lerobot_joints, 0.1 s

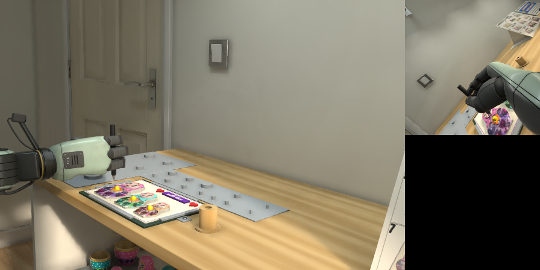R joints 84 -5 103 86 -60 0, 372 -409 927, 97 22 -8, 23 -96 13, 5, tips 20 43 148, 28 68 149, 6 67 150, -16 63 145. Torso joints 593. Camera -414 -1090 1140, 86 48 -18, 49 -87 3
{"j1.pos": 83.5, "j2.pos": -4.7, "j3.pos": 103.0, "j4.pos": 85.9, "j5.pos": -60.1, "j6.pos": 0.4, "grip.pos": 5, "thumb_x.pos": 20.1, "thumb_y.pos": 42.9, "thumb_z.pos": 148.1, "index_x.pos": 28.0, "index_y.pos": 68.1, "index_z.pos": 149.3, "middle_x.pos": 6.2, "middle_y.pos": 66.6, "middle_z.pos": 149.5, "ring_x.pos": -16.0, "ring_y.pos": 63.3, "ring_z.pos": 144.6, "t1.pos": 593.3}

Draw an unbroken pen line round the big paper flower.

{"j1.pos": 82.7, "j2.pos": -3.3, "j3.pos": 101.4, "j4.pos": 85.8, "j5.pos": -59.3, "j6.pos": 0.2, "grip.pos": 0, "thumb_x.pos": 21.7, "thumb_y.pos": 70.8, "thumb_z.pos": 137.0, "index_x.pos": 26.6, "index_y.pos": 51.0, "index_z.pos": 142.2, "middle_x.pos": 6.4, "middle_y.pos": 57.5, "middle_z.pos": 145.2, "ring_x.pos": -15.7, "ring_y.pos": 61.4, "ring_z.pos": 144.0, "t1.pos": 593.3}
